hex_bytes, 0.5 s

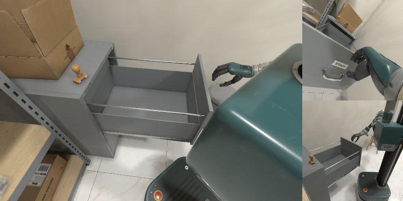R 340 445 511, -48 85 20, -80 -52 29, 39, tips 15 20 124, 21 74 126, 4 74 125, -12 75 122, -28 76 110. Camera 1113, 1 76 65, 100 -2 0

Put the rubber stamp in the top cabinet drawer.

7C8BF856F8105C79BC987800800800800800800800800800800800800800800800
